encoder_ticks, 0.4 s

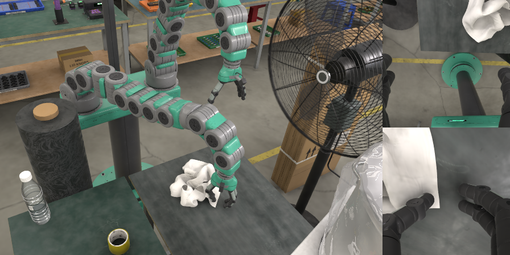R joints -21 30 2 -4 0 36 -21, 815 35 21, 0 -1 -100, 78 62 -1, 29, tips 0 -24 146, 12 23 146, -12 23 147. L joints 0 8 -2 17 3 30 87, 602 188 300, 0 0 -100, -8 -100 0, 126, tips 0 75 145, 12 -74 147, -12 -74 147. Camera 1355 -520 989, -62 46 -63, 55 83 6
1804,2390,2073,1998,2042,2456,1804,29,0,-24,146,12,23,146,-12,23,147,2048,2138,2027,2238,2086,2388,3037,126,0,75,145,12,-74,147,-12,-74,147

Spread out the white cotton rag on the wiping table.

1804,2392,2074,1998,2047,2456,1803,30,0,-24,146,12,23,146,-12,22,146,2047,2138,2027,2238,2086,2388,3037,126,0,75,145,12,-74,147,-12,-74,147
